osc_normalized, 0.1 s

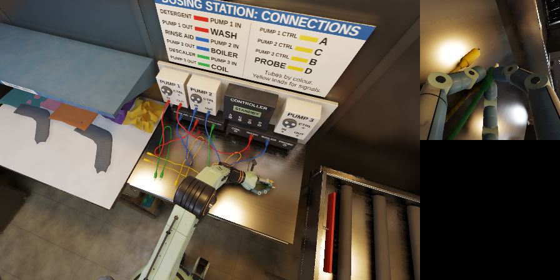R 555 -286 924, 19 -89 -41, -76 -40 51, 12, tips 0 -15 146, 11 6 145, -12 7 146. Base. Camera 199 -141 1909, 44 20 -88, 38 -93 -2

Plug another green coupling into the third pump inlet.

[0.002, -0.005, 0.022, 0.000, 0.000, 0.000, 1.00, 0.000, 0.000, 0.000, -0.006, -0.006, 0.000, 0.006, -0.006, 0.000, 0.000, 0.000, 0.000]
